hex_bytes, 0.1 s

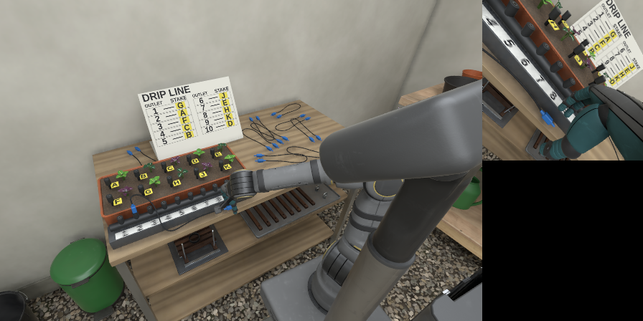R -32 632 557, 10 99 5, -43 0 90, 52, tips 12 7 105, 18 72 106, 3 72 106. Base. Camera 1544, 0 63 78, 100 0 0

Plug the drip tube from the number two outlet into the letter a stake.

7E07FB8658008008000007FF7C07F47F3821802800846801800800800
